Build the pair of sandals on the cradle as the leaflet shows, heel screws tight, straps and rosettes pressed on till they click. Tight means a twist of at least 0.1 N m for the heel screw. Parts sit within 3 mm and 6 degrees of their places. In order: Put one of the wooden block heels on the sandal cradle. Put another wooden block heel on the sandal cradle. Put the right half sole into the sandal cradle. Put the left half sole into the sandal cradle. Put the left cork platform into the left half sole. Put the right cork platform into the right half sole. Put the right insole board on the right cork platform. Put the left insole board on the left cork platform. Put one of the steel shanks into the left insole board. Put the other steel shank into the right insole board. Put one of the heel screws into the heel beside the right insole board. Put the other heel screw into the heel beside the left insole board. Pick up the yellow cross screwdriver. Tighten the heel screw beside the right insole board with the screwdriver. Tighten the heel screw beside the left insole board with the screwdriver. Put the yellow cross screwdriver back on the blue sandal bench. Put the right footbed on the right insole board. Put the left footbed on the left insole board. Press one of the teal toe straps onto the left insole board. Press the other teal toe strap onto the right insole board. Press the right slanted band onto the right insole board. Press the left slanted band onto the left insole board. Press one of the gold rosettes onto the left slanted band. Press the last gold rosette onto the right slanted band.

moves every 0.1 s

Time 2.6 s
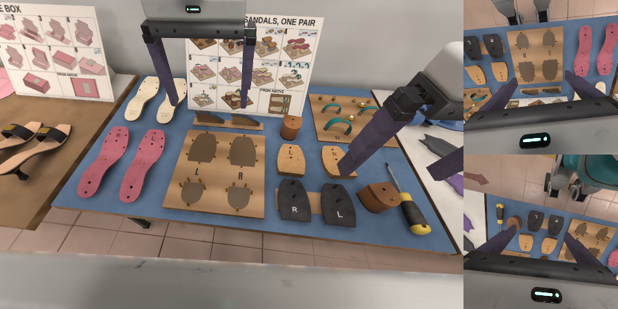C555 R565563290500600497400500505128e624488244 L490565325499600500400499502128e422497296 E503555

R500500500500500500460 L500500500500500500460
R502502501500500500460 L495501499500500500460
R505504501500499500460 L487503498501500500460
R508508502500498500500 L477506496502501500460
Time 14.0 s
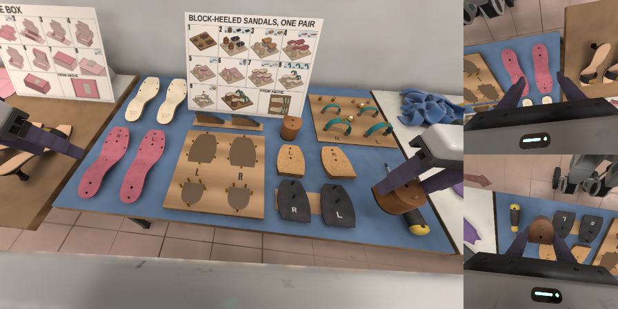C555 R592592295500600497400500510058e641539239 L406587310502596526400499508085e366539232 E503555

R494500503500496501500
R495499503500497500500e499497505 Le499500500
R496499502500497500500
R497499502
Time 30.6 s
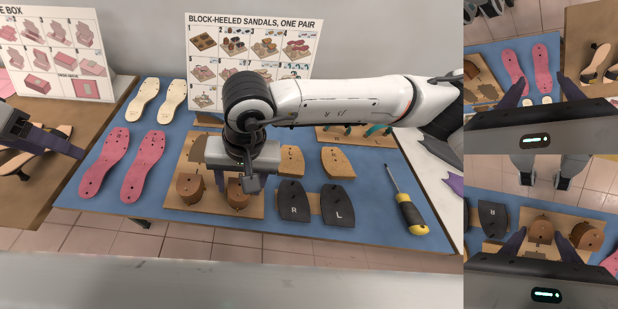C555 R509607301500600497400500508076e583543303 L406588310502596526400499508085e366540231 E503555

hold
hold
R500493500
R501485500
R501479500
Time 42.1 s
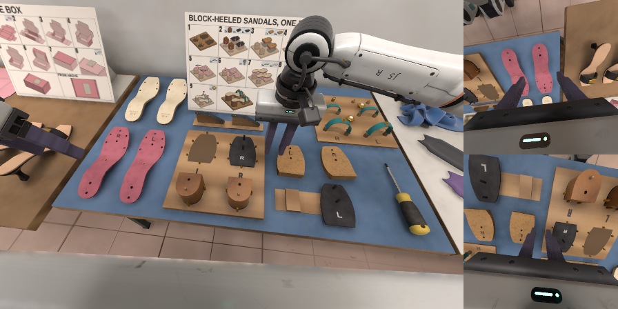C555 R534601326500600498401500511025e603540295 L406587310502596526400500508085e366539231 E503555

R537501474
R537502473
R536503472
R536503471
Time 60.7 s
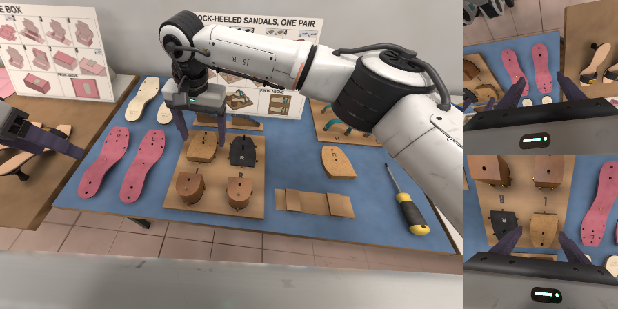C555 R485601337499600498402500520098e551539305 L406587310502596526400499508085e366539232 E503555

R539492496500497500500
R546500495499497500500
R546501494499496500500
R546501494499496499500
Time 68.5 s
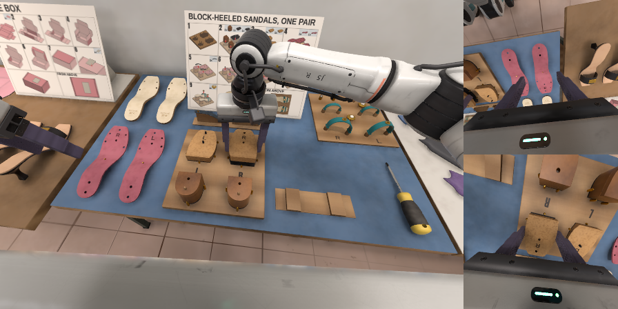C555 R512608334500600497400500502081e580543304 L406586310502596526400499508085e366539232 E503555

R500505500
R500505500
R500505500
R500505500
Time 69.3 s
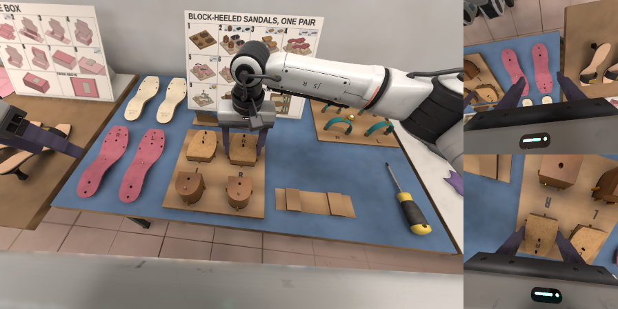C555 R512612334500600497400500502081e580545304 L406586310502596527400499508085e366539232 E503555

R500500500
hold
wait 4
R500500500500500500517
hold
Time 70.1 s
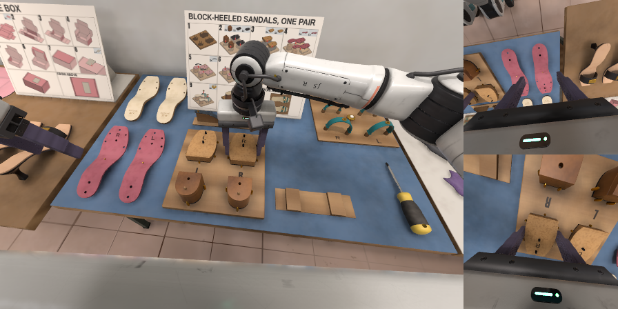C555 R512612334500600497400500502082e580545304 L406586310502596526400499508085e366539232 E503555

hold
hold
hold
hold
R500492500
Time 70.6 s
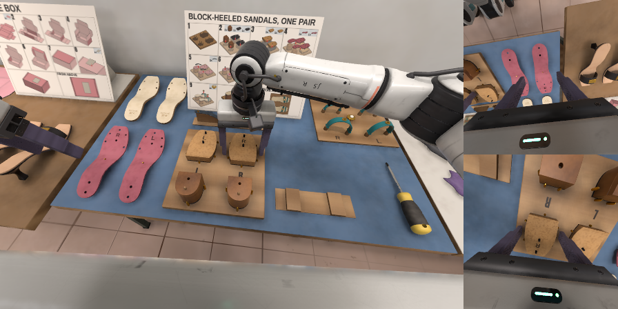C555 R512612334500600497400500502098e580545304 L406586310502596526400499508085e366539232 E503555

R500484500
R500474500
R504468501500501499500
R514467502500503500500
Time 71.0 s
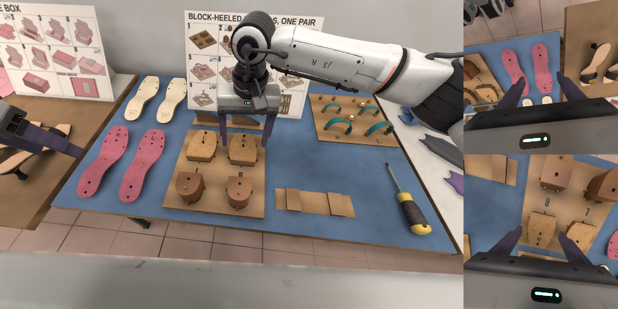C555 R513600334500600498400500503098e580539304 L406586310502596526400499508085e366539232 E503555

R525472502500506500500
R536482503499509500500
R542491504499510500500
R544495506500510500500
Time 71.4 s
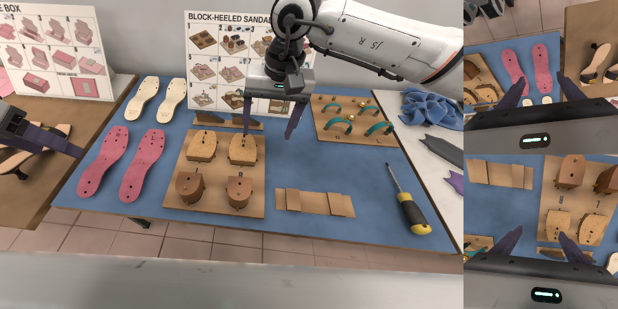C555 R529593336499600497401500516098e592536301 L406586310502596526400499508085e366539232 E503555

R543496505500511500500
R543496505499511499500
R543496505499511499500
R543496505500510500500
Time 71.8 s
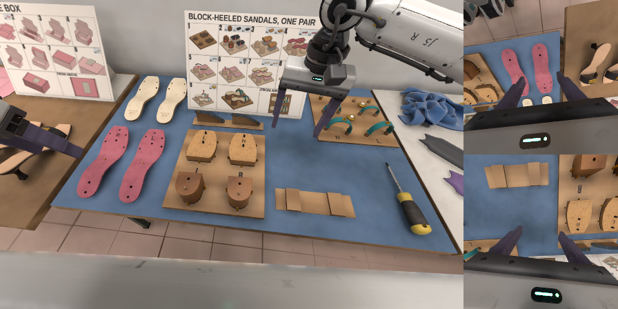C555 R548591338499600497406500533098e605535294 L406586310502596526400499508085e366539232 E503555

R544496504500510500500
R544496504500511499500
R542496505500511499500
R537496504500509500500
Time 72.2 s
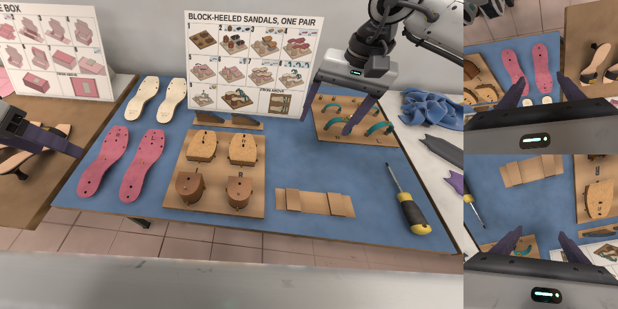C555 R567589340498600497412500547098e615535287 L406586310502596527400499508085e366539232 E503555

R532496503500507500500
R524498502500505499500
R516499501500504499500
R508499501
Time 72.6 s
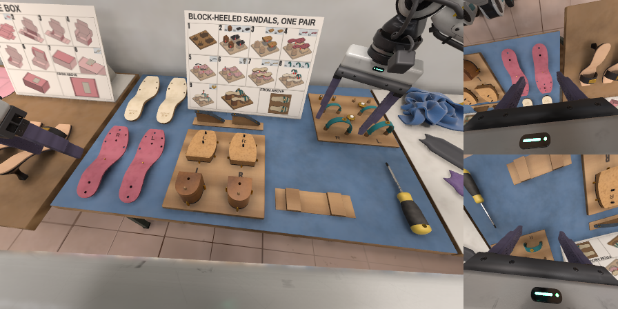C555 R576589341498600497415500553098e620535282 L406586310502596526400499508085e366539232 E503555

hold
R500500500
hold
hold
L500506501500501500489
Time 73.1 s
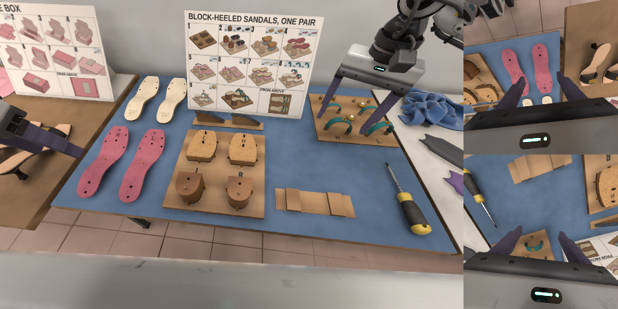C555 R577588341499600497415500553098e620535282 L406586310502596526400499508085e366539232 E503555

L499513503
L499520505500502501500
L500526505500503501500
L500531506501504501500
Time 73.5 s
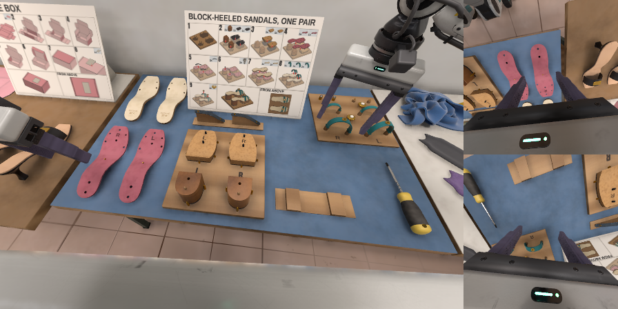C555 R577588341499600497415500553098e620535282 L405595311502597526401498512073e366539232 E503555

L500534507501503501500
L500535509500502501500
L500533509500502500500
L501529508501502500500
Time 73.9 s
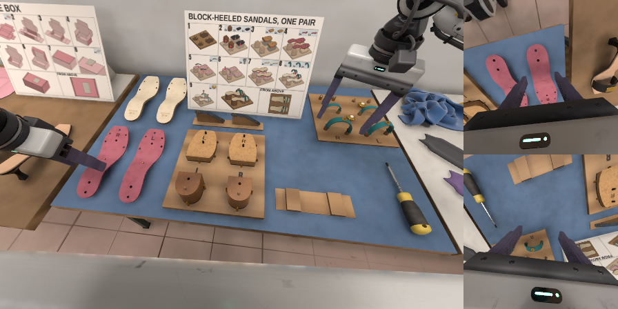C555 R576588341499600497415500553098e620535282 L405610315502597526401498516074e366538234 E503555

L500524507
L500518505
L500512504
L501507502
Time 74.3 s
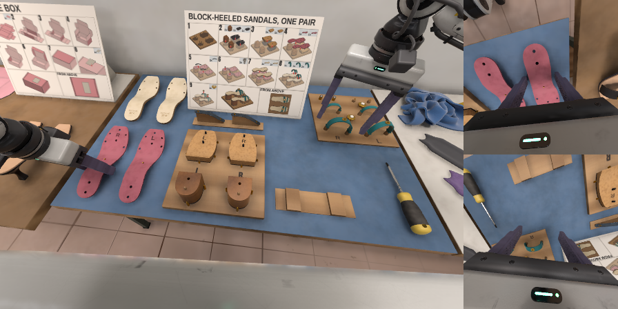C555 R576588341499600497415500553098e620535282 L405618317502596526401497517074e366537237 E503555

hold
hold
hold
L500499500500500500495
hold
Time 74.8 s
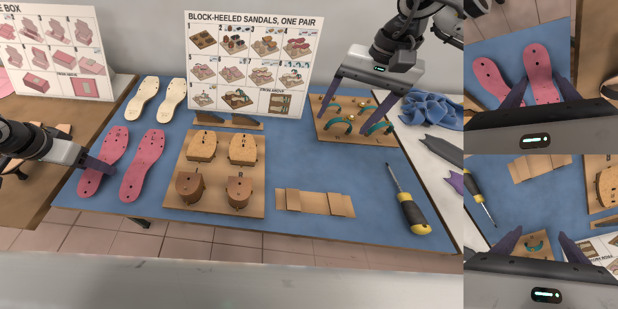C555 R576588341499600497415500553098e620535282 L405619318502596527401497516074e366537237 E503555

hold
L500500500500500500495
hold
L500500500500500500495
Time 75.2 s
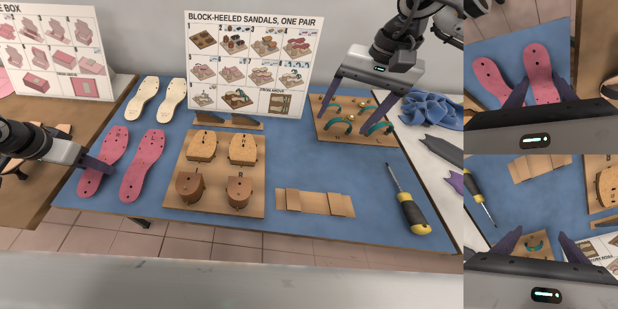C555 R576588341499600497415500553098e620535282 L405619318502596527401497517065e366537237 E503555

hold
L500500499500500500495
hold
L500500500500500500495
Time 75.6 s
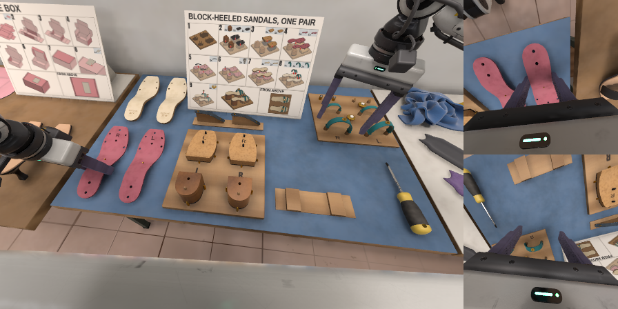C555 R576588341499600497415500553098e620535282 L405619317502596527401497516058e366537237 E503555

hold
hold
L500492500
L500483500
L500473500
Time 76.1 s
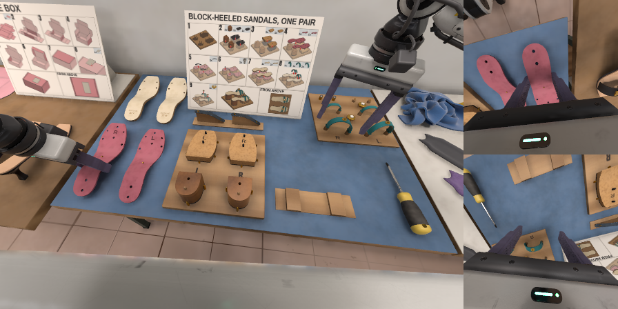C555 R576588341499600497415500553098e620535282 L405614317502596527401497517058e366537236 E503555

L503465500
L512462499498500500500
L523465497497500500500
L535475497496500501500
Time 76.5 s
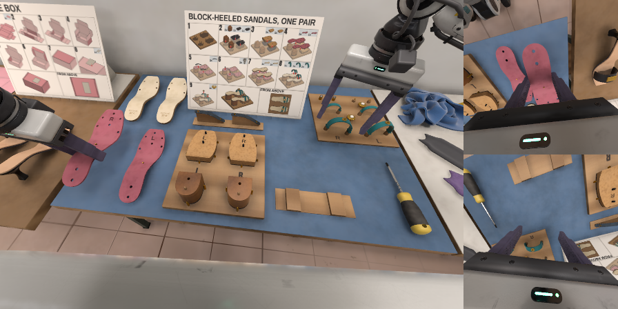C555 R576588341499600497415500553098e620535282 L412598317501597524401497516058e366535240 E503555

L543486496496500501500
L547493496495500500500e512476541
L547495495495500500500
L546495495496500500500
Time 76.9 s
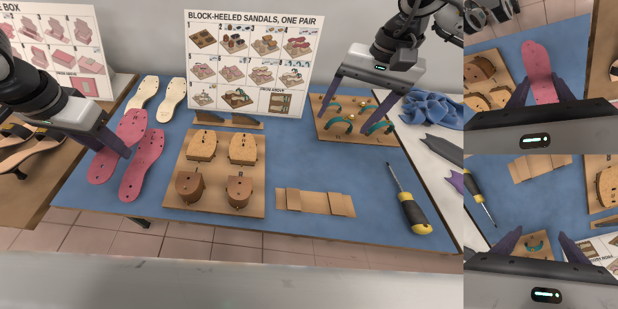C555 R577588341499600497415500553098e620534282 L433594315500599517401497516058e371524258 E503555

L547497495496500500500
L547497495495500499500
L547496496495500499500e531480539
L547496496495501500500
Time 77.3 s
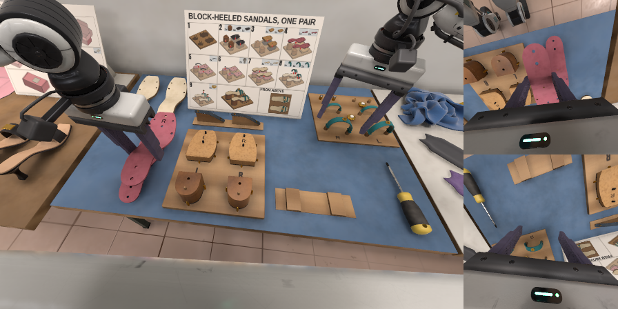C555 R576588341499600497415500553098e620535282 L453593313499599510401498516058e383515276 E503555

L547497495496501500500
L547496495496500500500
L547495495496500499500e541488527
L547496495496500499500
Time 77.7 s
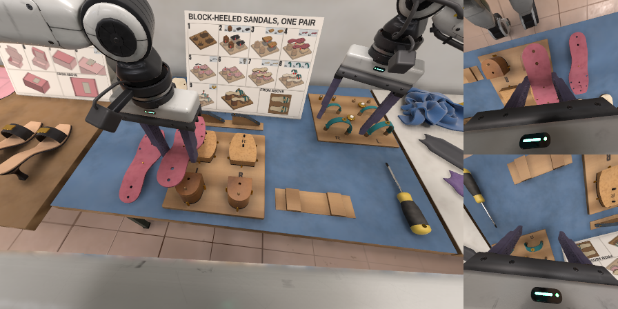C555 R576589341499600497415500553098e620535282 L474591311499600503401498517058e401510291 E503555

L546498496497500500500
L546501496498500500500
L547503496499500499500e543498516
L547505497
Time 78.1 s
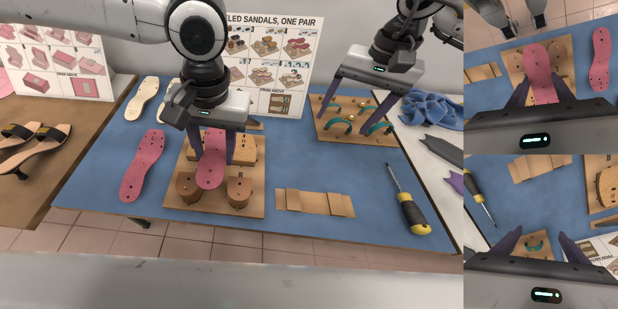C555 R576589341499600497415500553098e620535282 L494592309498600500401498516058e420508301 E503555

L545506498500500499500
L534512499
L522518500
L510520500e511507503
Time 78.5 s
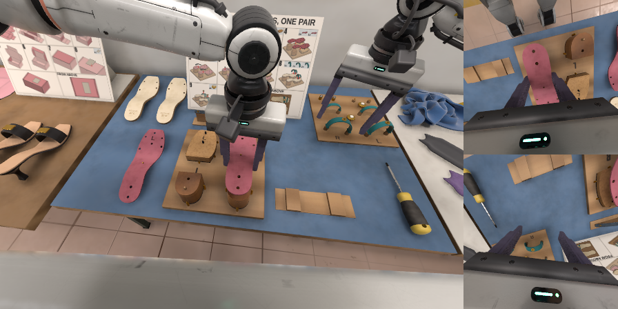C555 R576588341499600497415500553098e620535282 L508598309499600500401499516058e435511305 E503555

L503516500
L500509500
hold
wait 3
L499500501
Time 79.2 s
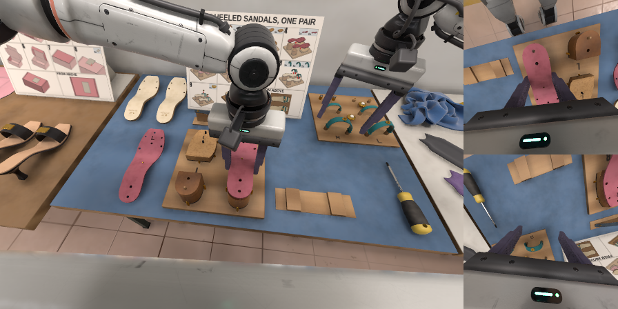C555 R576588341499600497415500553098e620534282 L508601309499600500401499517058e437512306 E503555

L499501502500501500500
hold
L500502501
L501502500
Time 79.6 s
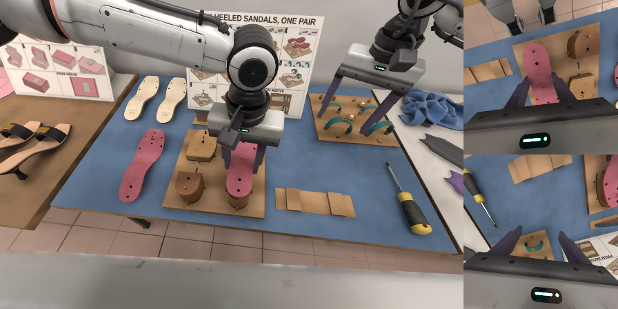C555 R576588341499600497415500553098e620534282 L508602310499600500402499517058e436512306 E503555

L501504500
L500504500
L500505500
L500505500
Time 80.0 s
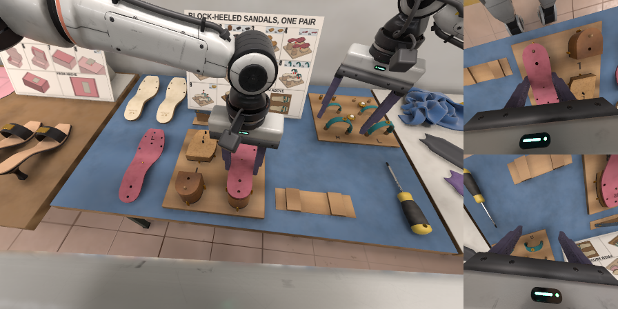C555 R576588341499600497415500553098e620534282 L508603310499600500402499517058e437513306 E503555

L500504500
L500504500
L500505500
hold
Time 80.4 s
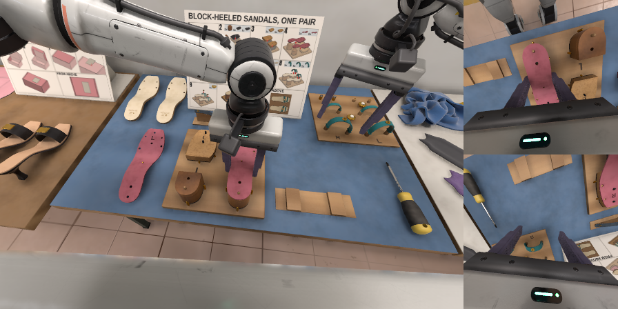C555 R576588341499600497415500553098e620534282 L508605310499600500402499517058e437514306 E503555

L500500500
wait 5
L500500500500500500516
hold
hold
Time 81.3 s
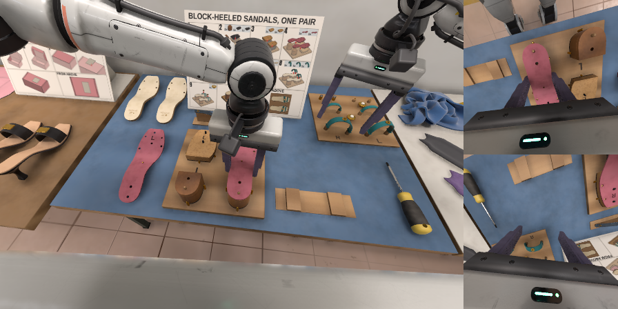C555 R576588341499600497415500553098e620534282 L508605310499600500402499517059e437514306 E503555

hold
hold
hold
L500492500
L499483500
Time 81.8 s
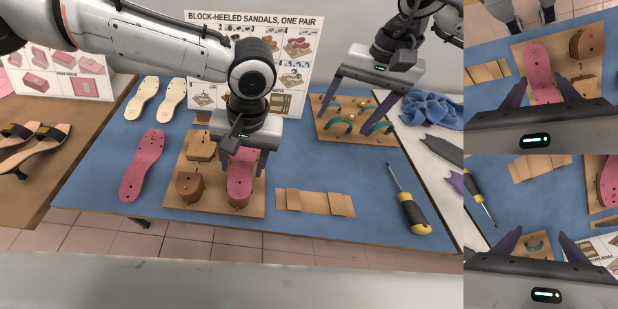C555 R576588341499600497415500553098e620534282 L508604310499600500402499517074e437514306 E503555

L497474500
L493470500
L480477501503498500500
L465486502505496499500e464487488
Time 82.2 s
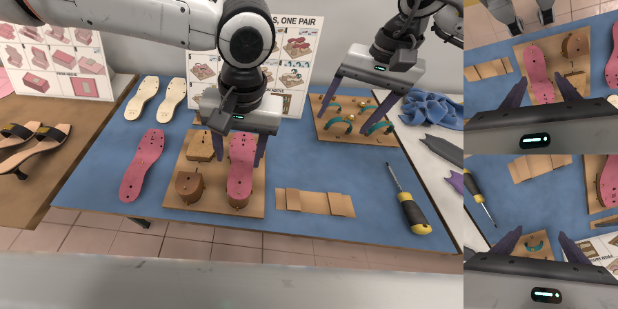C555 R576588341499600497415500553098e620534282 L503593310499600502401499516074e431508304 E503555

L457494503506496499500
L455498503506496499500
L455500503506496499500
L454499503506496499500e455500478
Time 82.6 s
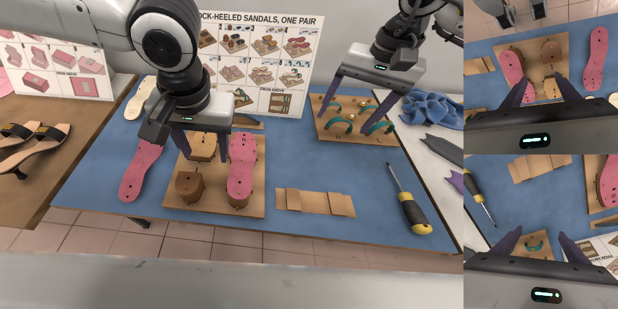C555 R576588341499600497415500553098e620534282 L484591311501599512401500510074e411506296 E503555

L454500503506496500500
L455501503506496500500
L456502502505496499500
L455503502505496499500
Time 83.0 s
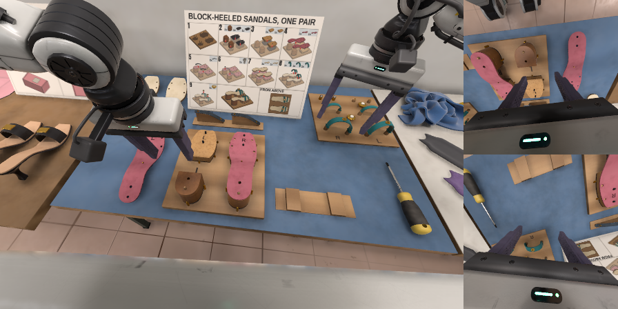C555 R576588341499600497415500553098e620535282 L465592312502598521400502504074e391510283 E503555

L456507501505497500500e463516464
L457513500503498501500
L460519500502499501500
L462524499
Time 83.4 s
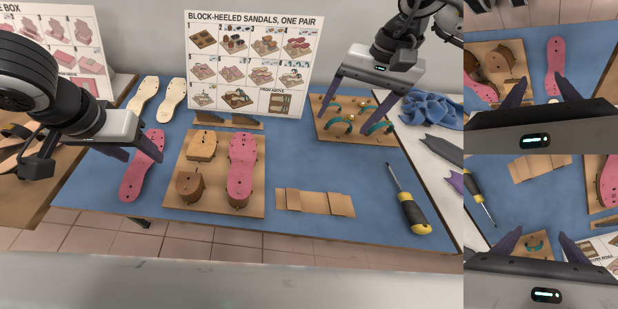C555 R576588341499600497415500553098e620534282 L446597312502596526400502501074e376519267 E503555

L467529499
L473532501
L484531504
L494528507500499500500
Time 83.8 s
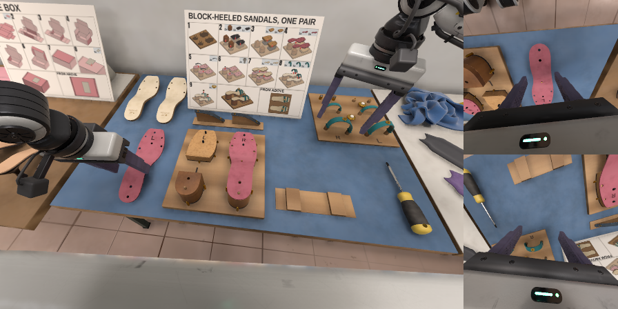C555 R577588341499600498415500553098e620534282 L435610313502596526400502501074e371528257 E503555

L499522506
L500516505
L500508502
hold
